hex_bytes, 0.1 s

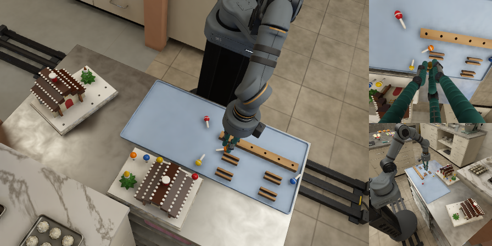R 226 905 473, 0 100 -1, 90 0 44, 16. Base. Camera 1008, 7 85 52, 100 -8 0

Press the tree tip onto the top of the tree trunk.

8DB76A7E07FE80182CE81800800800
